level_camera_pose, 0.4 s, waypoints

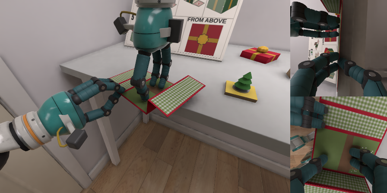R 14 153 229, 0 100 0, 50 0 87, 41, tips 0 -29 146, 12 28 147, -12 29 147. L -68 171 239, 73 0 69, 0 100 0, 0, tips 0 7 145, 12 -6 146, -12 -6 147. Base. Head 8 38. Camera 171, 0 62 79, 100 0 0
R504538307500600500550500587041t500500500i500500500m500500500 L483543310573500569500600500000t500500500i500500500m500500500 B500500500 E500500

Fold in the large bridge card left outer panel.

R504537308500600500550500587041 L483543310572500569500600500000t500489495i500509496m500511495 E499500
